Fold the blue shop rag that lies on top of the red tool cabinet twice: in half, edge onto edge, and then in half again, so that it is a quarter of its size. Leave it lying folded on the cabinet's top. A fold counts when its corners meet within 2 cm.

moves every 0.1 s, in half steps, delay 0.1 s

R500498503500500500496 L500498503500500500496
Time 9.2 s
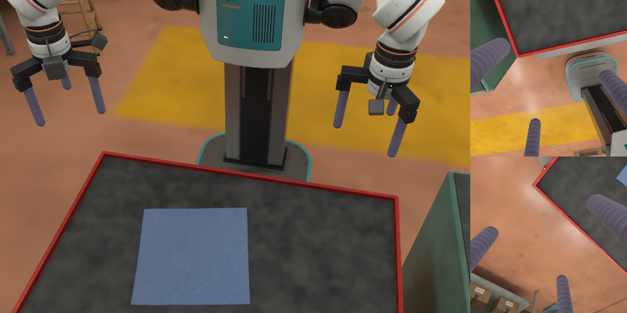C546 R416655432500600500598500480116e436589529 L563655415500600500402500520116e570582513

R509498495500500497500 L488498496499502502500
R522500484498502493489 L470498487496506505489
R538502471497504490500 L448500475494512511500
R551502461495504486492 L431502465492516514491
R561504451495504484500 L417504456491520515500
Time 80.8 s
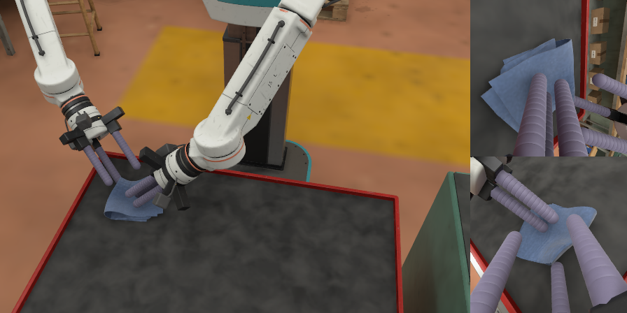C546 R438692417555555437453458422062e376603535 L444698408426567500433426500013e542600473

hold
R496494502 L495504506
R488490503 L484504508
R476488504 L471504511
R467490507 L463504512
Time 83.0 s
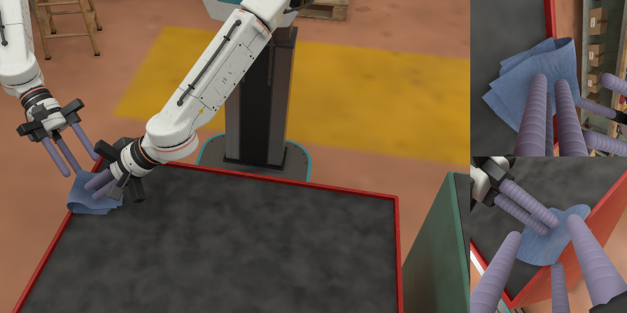C546 R417690421556554437453458422062e371603544 L421697413426567500433426500013e527607477

R491516511490500493500 L496504505
R497516508489500491504 L492504507
R503516502490500490500 L492504507
R506512499492500491500 L492504507
R507506498492500494500 L490504507
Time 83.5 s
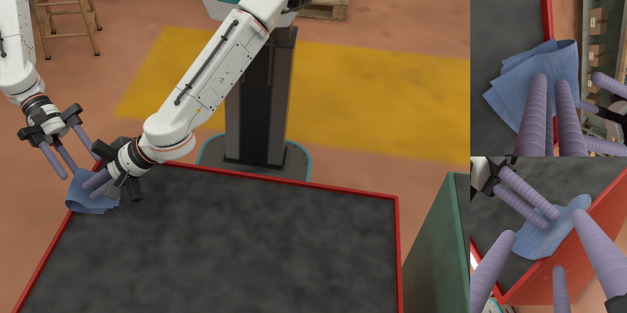C546 R415694422560545434451456425076e366613548 L420697413426567500433426500013e526608477

R507502498 L490504507
R507500498497500498500 L492504507
R507498498498500499503 L495504506
R504498501500500500503
R504496501500500500503
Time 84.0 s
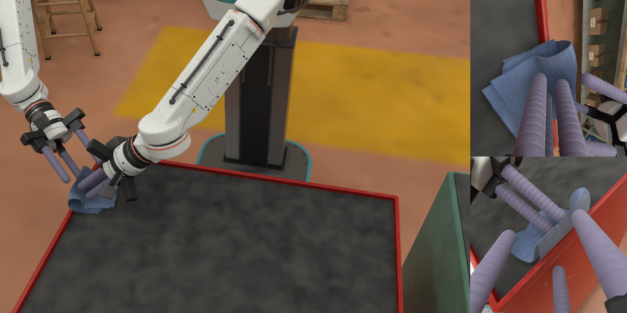C546 R417695421561540432449454427076e365618548 L418697413426567500433426500014e524609478

R502498501500500500503
R502498501500500500503
R502498501500500500503
R502498501500500500503
hold
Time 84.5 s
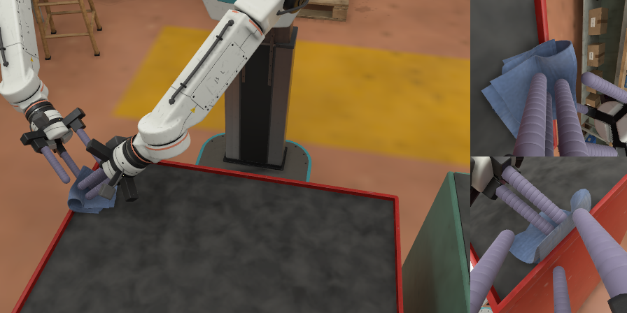C546 R417695421561540432449454427079e366618548 L418697413426567500433426500014e524609478

hold
R501490498503502502495
R499482494505502506494
R502482497495496509500
R506488502486492512500 L498502506
R505492506482490514500 L498498506
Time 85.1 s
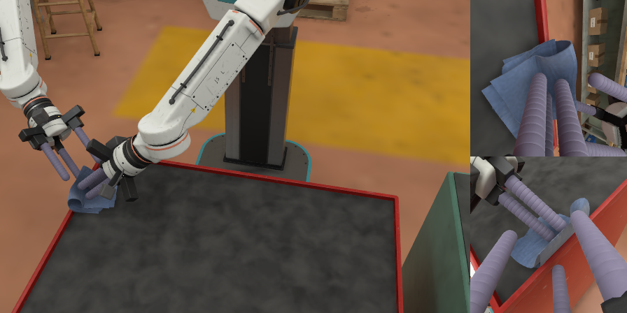C546 R417693420560542432454449428073e366616548 L417697413426567500433426500014e524609478

R505490506480490513497 L502494507
R507490508481490511500 L511488506
R508490506483490512496 L522482501
R512490501490494513500 L533474500
R511496499500498513500 L544470501
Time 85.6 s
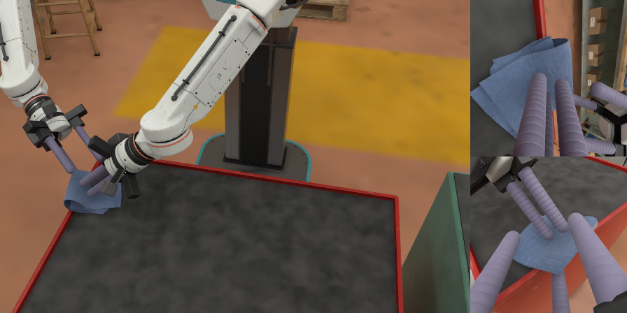C546 R418691421561539431467433433066e364618551 L421694414426567500433426500014e528604478

R507498498503500512500 L561464499500500497500
R503500500501500511496 L577462499499500494500
R503502502501500508500 L588462497500500490500
R503502502503500510496 L595464498502500484504
R503504502504500518500 L600464499502502481500
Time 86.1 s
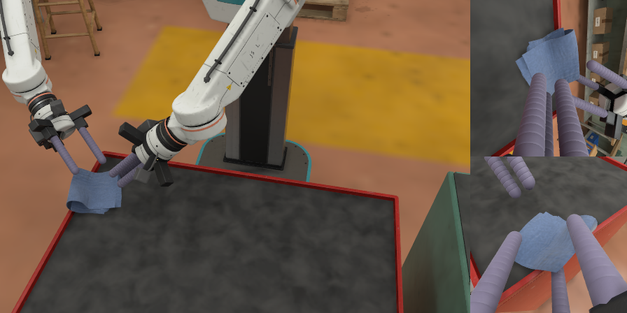C546 R419692421557547432474432431058e366613549 L442685412431572499428431499014e539587480

R506504502504500524496 L601468497501502483513
R509504502505500526500 L604470497501500483500
R507504500506500525500 L604472497500500480509
R504502501503500515500 L604474497500502480500
L602474495502500481509
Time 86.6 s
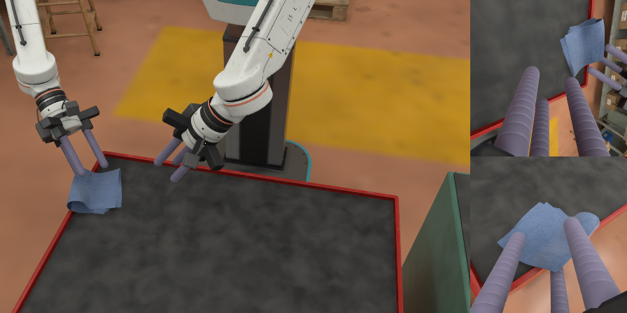C546 R420693421547559434488431429054e371601543 L467677411442582499418442500036e547576484

L602476495502500481500
L604476497500500480509
L606476496500500480500e509478517
L606476496499502482509e509482515
L605478495501500483500
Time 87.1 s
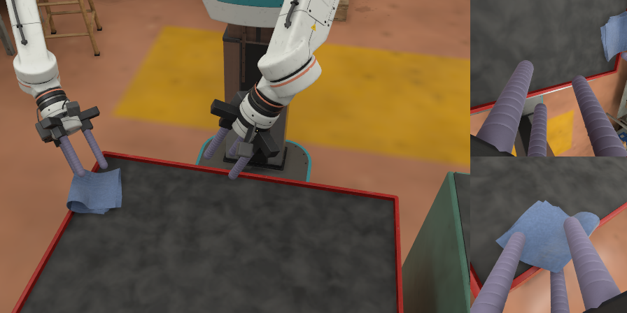C546 R420693421546560435488431429054e372600543 L495671410457590500410457499059e553566491

L603478494502500481500
L598480494502500481500
L588484497501500483500
R500498503 L571486499500500487500
L551490499500500490503
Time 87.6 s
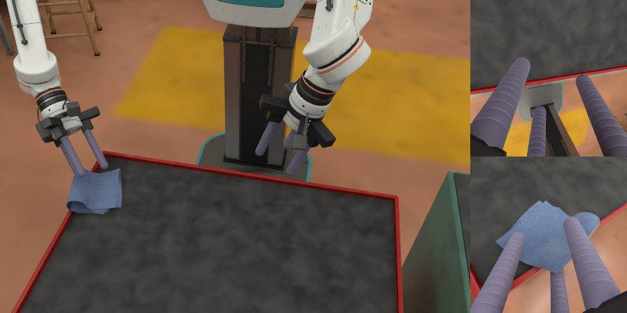C546 R420693421546560435488431429054e372600543 L521666408472596500404472499063e558561495

L527494501
hold
hold
hold
hold
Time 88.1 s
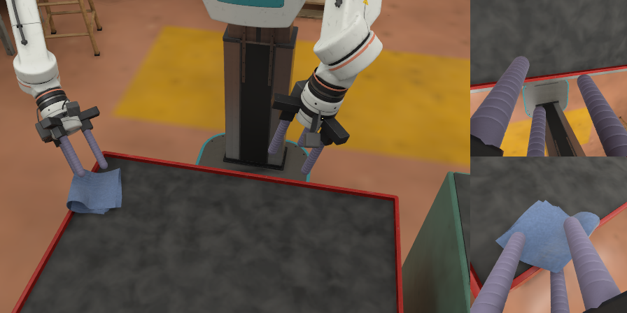C546 R420694421546560435488431429054e372600543 L525665408475597500403475499066e559560496

hold
L504498501
hold
R503496502
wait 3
R499502502500500500487
R494506501502500501475
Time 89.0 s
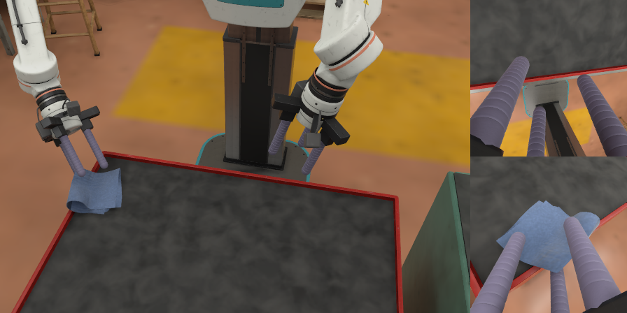C546 R420693421546560435488431429054e372600543 L525665408475597500403475499066e559560495

R493508502
R493506502499502502466
R494506505
R495504504500500500492 L502498504
R495504504
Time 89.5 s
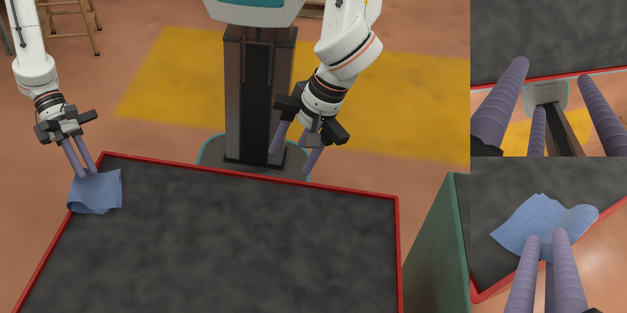C546 R417696421545560434488431429014e371602543 L525665408475597500403475499066e559560495

R496504505500500500494
R498502503500500500494
R499500502500500500495
R500500503500500500495
R502498501500500500495
